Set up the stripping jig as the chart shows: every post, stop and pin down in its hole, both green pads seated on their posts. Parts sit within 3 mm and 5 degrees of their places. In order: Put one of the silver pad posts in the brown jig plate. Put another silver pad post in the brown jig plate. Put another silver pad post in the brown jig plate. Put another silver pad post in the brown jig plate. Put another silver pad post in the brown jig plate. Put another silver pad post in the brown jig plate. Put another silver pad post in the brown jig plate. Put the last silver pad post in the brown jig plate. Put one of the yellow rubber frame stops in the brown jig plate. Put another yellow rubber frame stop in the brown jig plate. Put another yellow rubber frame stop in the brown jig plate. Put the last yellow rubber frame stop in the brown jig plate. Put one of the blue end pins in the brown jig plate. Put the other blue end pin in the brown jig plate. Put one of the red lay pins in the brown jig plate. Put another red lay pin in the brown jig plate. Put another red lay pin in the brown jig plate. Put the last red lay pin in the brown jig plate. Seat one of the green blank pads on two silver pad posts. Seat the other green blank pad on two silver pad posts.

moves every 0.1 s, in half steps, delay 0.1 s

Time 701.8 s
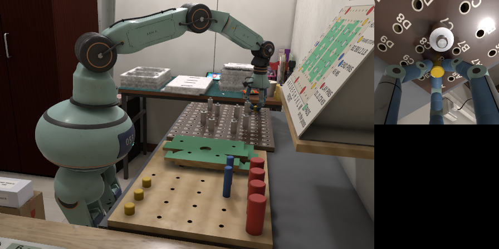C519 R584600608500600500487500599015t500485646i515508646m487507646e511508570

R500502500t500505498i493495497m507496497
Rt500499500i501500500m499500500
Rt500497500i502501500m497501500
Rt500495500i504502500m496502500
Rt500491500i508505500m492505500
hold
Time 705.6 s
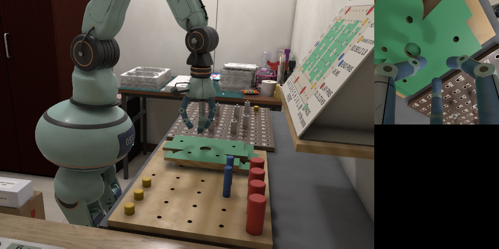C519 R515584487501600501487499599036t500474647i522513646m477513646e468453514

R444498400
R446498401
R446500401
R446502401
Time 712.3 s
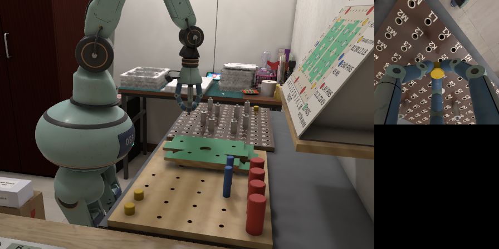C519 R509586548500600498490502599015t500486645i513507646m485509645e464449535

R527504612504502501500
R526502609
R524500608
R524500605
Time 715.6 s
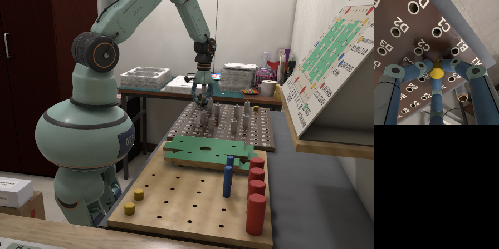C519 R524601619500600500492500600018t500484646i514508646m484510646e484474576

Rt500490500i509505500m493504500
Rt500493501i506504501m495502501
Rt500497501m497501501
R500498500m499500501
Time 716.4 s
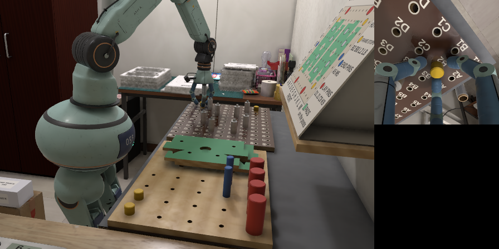C519 R524599619500600500492500600037t500474647i523513647m477513647e484474576

R491444463
R487446436
R482462408
R479478395
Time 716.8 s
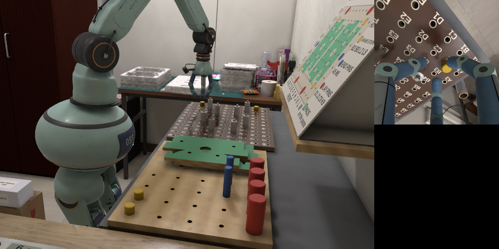C519 R522588609500600500492500600036t500474647i523513647m477513647e478465568

R479492387
R480498390
R478498392
R476498392
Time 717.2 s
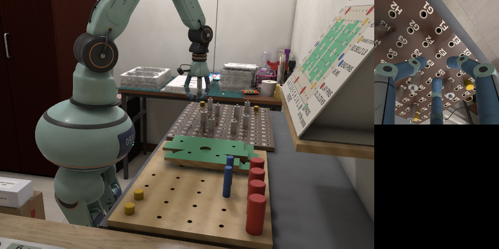C519 R517586585500600501492499600036t500474647i523513647m477513647e473457554

R472498387
R473500388
R477502391
R480502397
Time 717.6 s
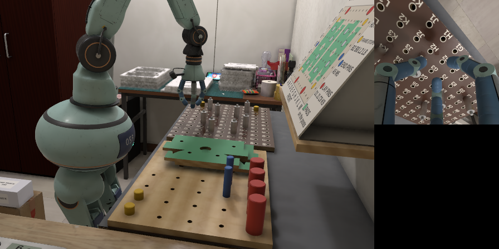C519 R511586560500600501492499600036t500474647i523513647m477513647e467451542

R479500395
R479498395
R477498393
R478500392
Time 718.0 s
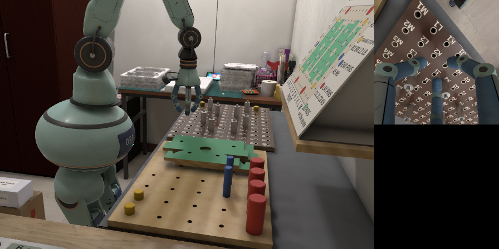C519 R506586537500600501492499600036t500474647i523513647m477513647e463449533

R480502393
R480502393
R480500393
R478500389
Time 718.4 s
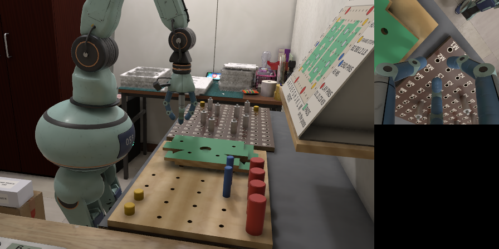C519 R501586514500600501492499600036t500474647i523513647m477513647e460448525

R477502386
R478502385
R478500385
R479498387
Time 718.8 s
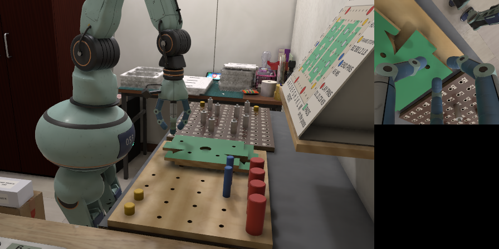C519 R496586489500600501492499600036t500474647i523513647m477513647e459449516

R479500387
R479502387
R479502387
R478500389
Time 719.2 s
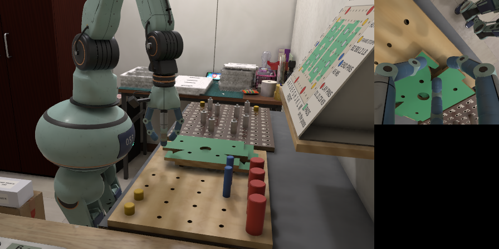C519 R491586465500600501492499600036t500474647i523513647m477513647e460452505

R478500389
R480502390
R483506388
R484510391
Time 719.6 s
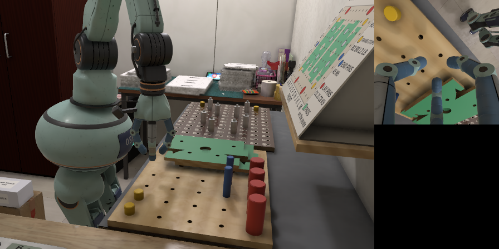C519 R486586441500600501492499600036t500474647i523513647m477513647e460457493

R483516402
R485524422
R489528445
R494528462
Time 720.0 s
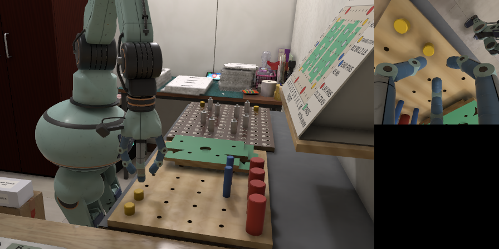C519 R482590422500600501492499600036t500474647i523513647m477513647e460464479

R496524481
R497516493
hold
hold
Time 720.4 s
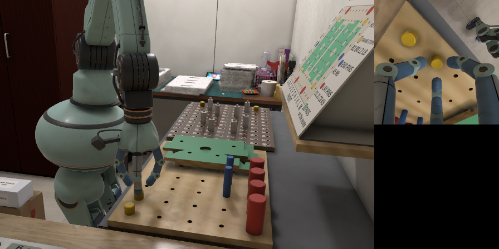C519 R482595418500600500492500600036t500474647i523513647m477513647e461469474

hold
R500506500
R500514500
R501520498
R501522498
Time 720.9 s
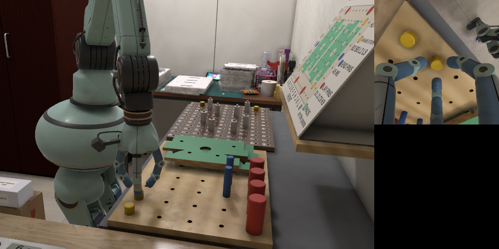C519 R482596418500600500492500600036t500474647i523513647m477513647e461469473

R500518500
R499512502
hold
hold
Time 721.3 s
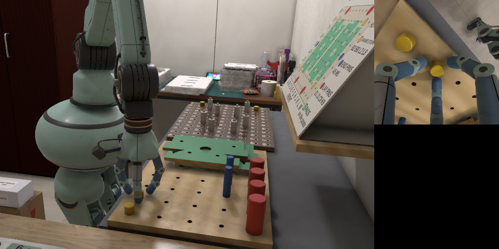C519 R482600418500600500492500600036t500474647i523513647m477513647e462472471

hold
Rt500505500i495497500m504497500
hold
Rt500505500i495497500m504497500
Rt500505500i495497500m505497500
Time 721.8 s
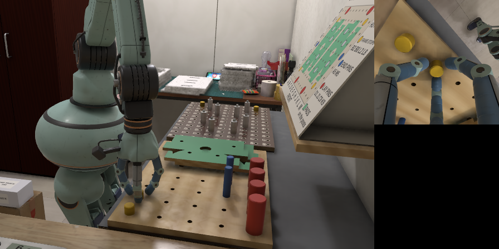C519 R482600418500600500492500600028t500478647i519511647m480511647e462472471

Rt500505500i495497500m505497500
Rt500505500i495497500m505497500
Rt500501500i499499500m505497500
Rt500506497i492495496m507496496
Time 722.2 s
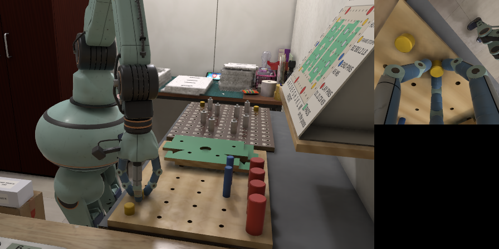C519 R482600418500600500492500600019t500482647i515509648m485509647e462472471

Rt500517491i478487486m521488486
Rt500523487i472484479m526485480
Ri473484481m525486482
Rt500521488
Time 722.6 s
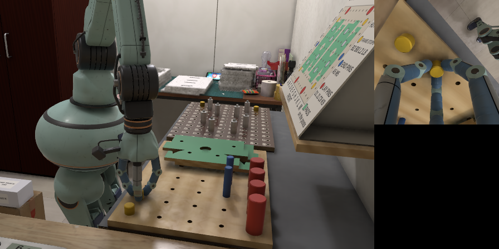C519 R482600418500600500492500600015t500484646i514508646m487507646e462472471

R500498500
R500496500
R498488499
R498480499
R502472501
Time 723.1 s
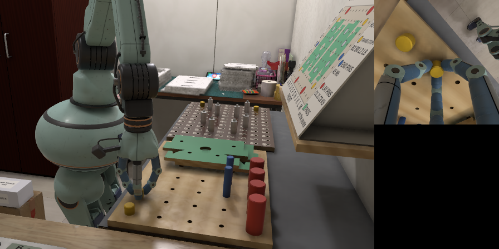C519 R481599418500600500492500600015t500484646i514508646m487508646e461471472

R506464509
R517460521
R534464539
R550472558
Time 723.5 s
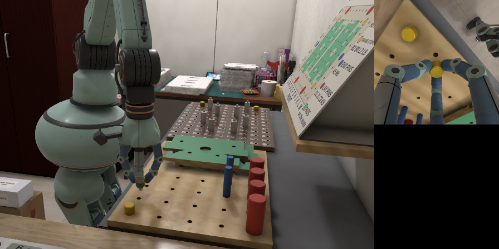C519 R483592420500600500492500600015t500484646i514508646m487508646e461467477

R560478572
R567486580
R567494583t500523486i471483477m527483479
R565500582t500526484i468481474m530482475
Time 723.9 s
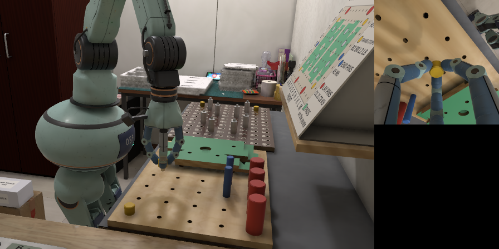C519 R496587435500600499492501600015t500484646i514508646m487508646e465461487

R568502582t500528482i465479470m533480472
R568502579
R568498579
R566498578t500528482
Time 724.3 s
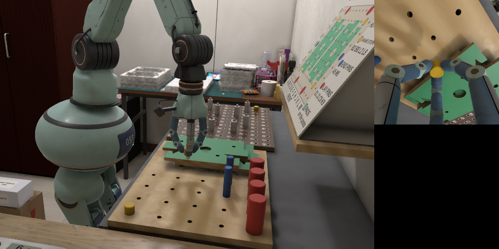C519 R511587453499600499492501600015t500484646i513508646m487507646e471460496

R568498579t500526484i468481474m531482475
R568500579t500527483i467480472m532481473
R570500578t500528482i466479471m533480472
R571498581
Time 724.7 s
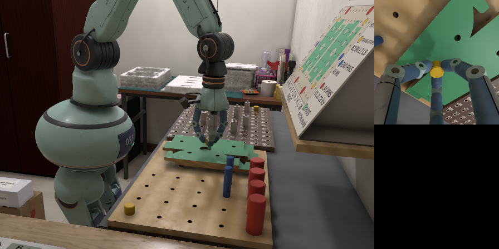C519 R526586470499600499492501600015t500484646i513508646m487508646e477460504

R569496584
R567498583
R567500583
R567502580
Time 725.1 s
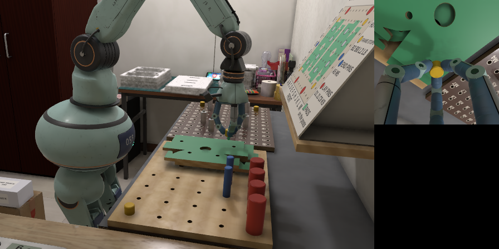C519 R541586488499600499492501600015t500484646i513508646m487508646e484462512

R567502576
R565506575
R558510572t500526484i469481474m530481475
R549514564t500528482i466479471m533480472
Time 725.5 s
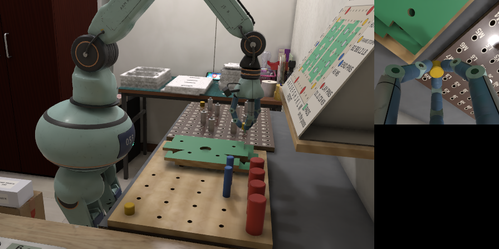C519 R556587506499600499492501600015t500484646i513508646m487508646e492467519

R544518553t500526484i468480474m530481475
R537524542t500524487i471482478m527483479
R524530526t500520489i475484482m524485483
R513528513
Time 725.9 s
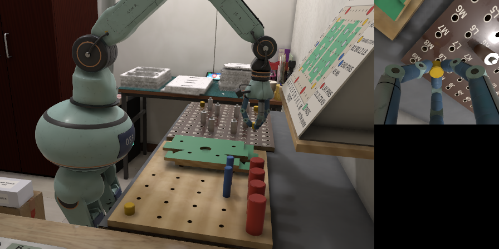C519 R565591518499600499492500600015t500484646i513508646m487508646e499473524

R504520505
R500512500
R498506499
hold
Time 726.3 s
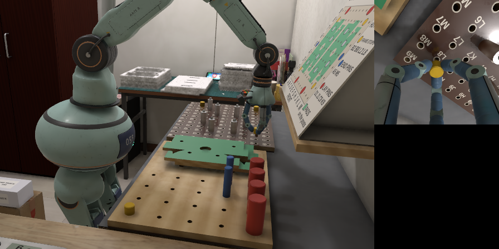C519 R567595520500600500492500600015t500484646i513508646m487508646e502476525

hold
R500504500
R500508500
R500508500
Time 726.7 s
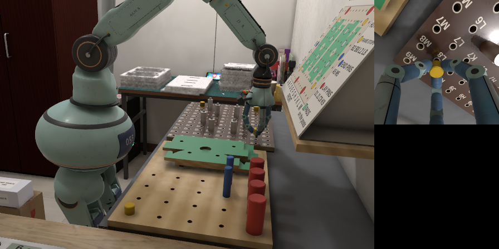C519 R567596520500600500492500600015t500484646i513508646m487508646e502476525

R498506499
R497510501
R499514502
R502516501
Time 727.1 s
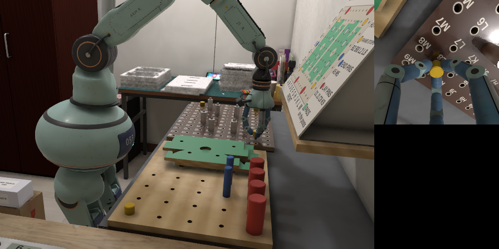C519 R567598520500600500492500600015t500484646i513508646m487508646e502477525

R500520500t500524486i472482478m527482479
R500510500t500521489i475484482m524484483
hold
hold
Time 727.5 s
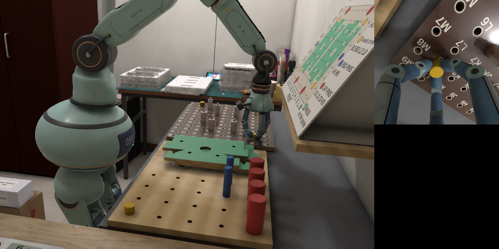C519 R567601520500600500492500600015t500484646i513508646m487507646e504478525

Rt500511495i487491493m513491493
R500502500t500501500i499500500m501500500
Rt500498500i502501500m498501500
Rt500496500i503502500m497502500
Rt500492499i508504499m492504499
Rt500491500i508505500m492505500
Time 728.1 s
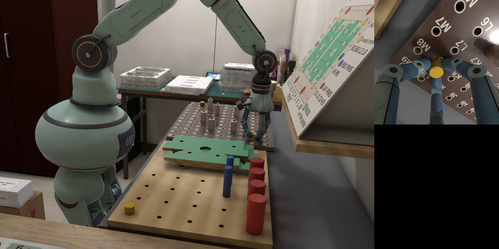C519 R567601520500600500492500600022t500480646i516510647m484509646e504479525

Rt500495500i506503500m494503500
Ri502501500
Rt500501500
hold
R500492500
